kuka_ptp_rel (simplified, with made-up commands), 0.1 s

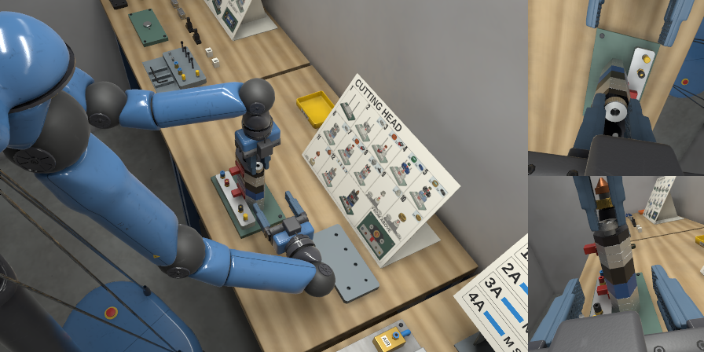R joints 44 15 52 81 -109 -115, 460 -295 144, 38 92 -1, 92 -38 0, 76. L joints -47 44 56 0 -100 -63, 490 -219 203, 0 -1 -100, -94 34 0, 25. Torso joints 832. Base. Camera -50 -723 1105, 46 41 -79, 67 -74 0

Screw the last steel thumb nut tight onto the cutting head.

R: PTP_REL {A1 0.00, A2 0.02, A3 -0.05, A4 -0.01, A5 0.00, A6 -0.02}
L: PTP_REL {A1 0.07, A2 0.15, A3 -0.29, A4 0.12, A5 0.08, A6 -0.71}
L: GRIP(0.1)
